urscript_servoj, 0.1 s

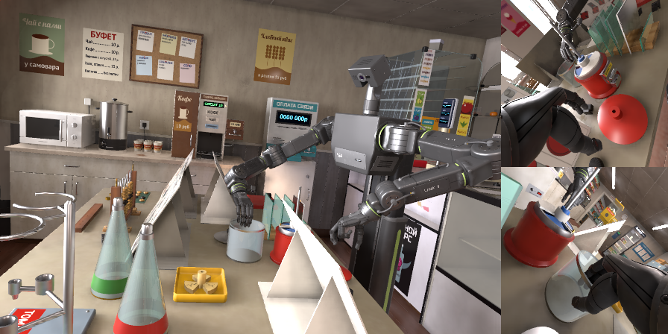R joints 57 15 -69 53 108 -54 -77, 575 26 96, 5 27 -96, 0 96 27, 20, tips 12 21 105, 18 53 106, 4 55 105, -10 55 102, -24 57 92. L joints 88 94 -120 123 87 -28 -23, 361 323 132, -1 0 -100, -70 71 0, 53, tips 13 -6 105, 20 -72 105, 5 -72 106, -8 -34 55, -18 -33 50. Torso joints 762. Base. Camera 1070 1095 508, -41 -90 -17, -91 40 11
servoj([1.0006, 0.2557, -1.2022, 0.9336, 1.8884, -0.9370, -1.3360]) # right
rq_move(192) # right
set_thumb([0.012, 0.021, 0.105]) # right
set_index([0.018, 0.053, 0.106]) # right
set_middle([0.004, 0.055, 0.105]) # right
set_ring([-0.010, 0.055, 0.102]) # right
set_little([-0.024, 0.057, 0.092]) # right
servoj([1.5365, 1.6477, -2.0955, 2.1542, 1.5120, -0.4912, -0.4028]) # left
rq_move(86) # left
set_thumb([0.013, -0.006, 0.105]) # left
set_index([0.020, -0.072, 0.105]) # left
set_middle([0.005, -0.072, 0.106]) # left
set_ring([-0.008, -0.034, 0.055]) # left
set_little([-0.018, -0.033, 0.050]) # left
set_torso([0.762])
set_base([0.000, 0.000, 0.0000])

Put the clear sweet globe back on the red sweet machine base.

rq_move(221) # right
set_thumb([0.012, 0.026, 0.105]) # right
set_index([0.018, 0.047, 0.106]) # right
set_middle([0.004, 0.049, 0.105]) # right
set_ring([-0.010, 0.050, 0.102]) # right
set_little([-0.023, 0.051, 0.092]) # right
set_thumb([0.012, -0.006, 0.105]) # left
set_base([0.000, 0.000, 0.0001])
